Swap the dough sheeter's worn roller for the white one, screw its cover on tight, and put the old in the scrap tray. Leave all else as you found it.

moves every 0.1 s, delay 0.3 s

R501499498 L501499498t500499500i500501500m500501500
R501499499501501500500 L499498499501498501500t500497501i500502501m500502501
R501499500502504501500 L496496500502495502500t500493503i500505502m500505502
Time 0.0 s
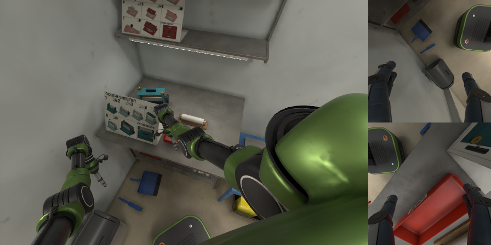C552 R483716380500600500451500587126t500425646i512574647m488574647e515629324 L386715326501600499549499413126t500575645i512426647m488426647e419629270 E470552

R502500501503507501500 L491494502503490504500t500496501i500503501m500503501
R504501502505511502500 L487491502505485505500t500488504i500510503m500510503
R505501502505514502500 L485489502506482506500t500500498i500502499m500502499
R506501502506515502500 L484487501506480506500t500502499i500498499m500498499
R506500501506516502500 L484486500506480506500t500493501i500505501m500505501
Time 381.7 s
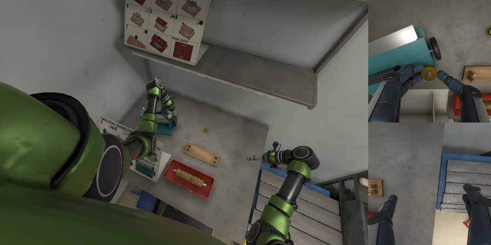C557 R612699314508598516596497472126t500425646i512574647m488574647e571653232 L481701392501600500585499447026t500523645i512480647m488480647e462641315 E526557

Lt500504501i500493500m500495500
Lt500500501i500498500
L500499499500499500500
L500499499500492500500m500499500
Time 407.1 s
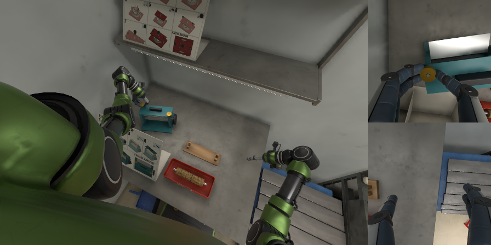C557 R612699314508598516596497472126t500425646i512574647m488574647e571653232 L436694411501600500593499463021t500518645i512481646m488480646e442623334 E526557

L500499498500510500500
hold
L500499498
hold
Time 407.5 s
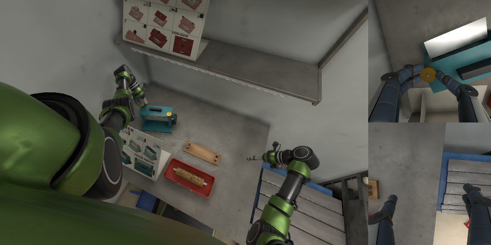C557 R612699314508598516596497472126t500425646i512574647m488574647e571653232 L436694411501600500582499442021t500518645i512481646m488480646e442617339 E526557

hold
Lt500489496i500510497m500510496
Lt500496499i500503499m500504499
Lt500501500i500499500m500499500
Lt500502500i500498500m500498500
Lt500503500i500497500m500496500
Lt500504500i500496500m500496500
Lt500509500i500491500m500491501
Li500493500m500495501
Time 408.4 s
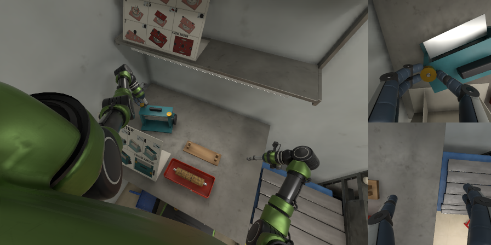C557 R612699314508598516596497472126t500425646i512574647m488574647e571653232 L436694411501600499581499441025t500521646i512479646m488478646e442616340 E526557

Li500496500
hold
R501500499 L500499498500499500500
L500498499500493500500
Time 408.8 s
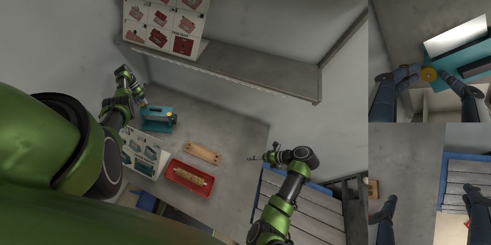C558 R612699314508598516596497472126t500425646i512574647m488574647e571653232 L436694411501600499581498441041t500530646i512471646m488471647e442616340 E526557

L499498499500484500500
L499498499501473500500
L499498498500465500500
L500498498500461500500
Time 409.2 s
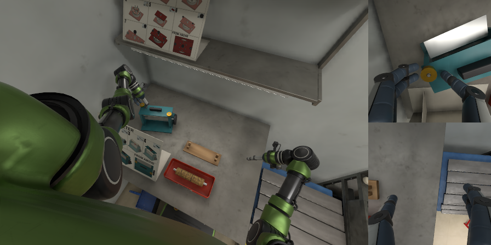C558 R612699314508598516596497472126t500425646i512574647m488574647e571653232 L435694411501600499585498447042t500530646i512471646m488471647e442617339 E526557

L501498498500460500500
L501499498501460500500
L501499498501459500500
L501499498501459500500
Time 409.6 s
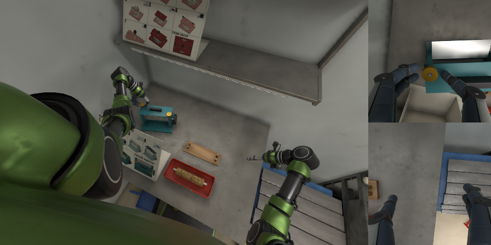C557 R612699314508598516596497472126t500425646i512574647m488574647e571653232 L435694411501600500599499487042t500530646i512471646m488471647e442626331 E526557

L501499498500459500500
L501499498500459500500
L501499499500459500500
L500499499501459500500
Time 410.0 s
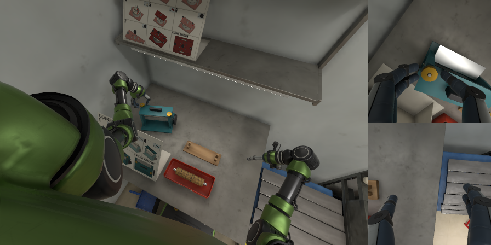C557 R612699314508598516596497472126t500425646i512574647m488574647e571653232 L435694410501600500594499535042t500530646i512471646m488471647e444635322 E526557

L500499499501459500500
L500499498501459500500
L501499498500459500500
L501499498500459501500
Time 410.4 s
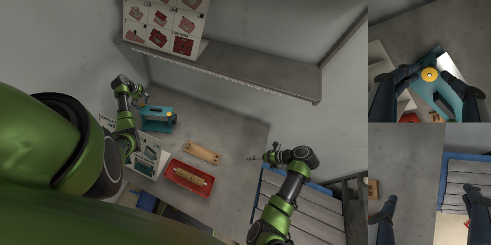C557 R612699314508598516596497472126t500425646i512574647m488574647e571653232 L435694410501600501567499575042t500530646i512471646m488471647e447640314 E526557

L501499499500460501500
L500499499501466501500
L499497501501474500500
L499497500501484500500
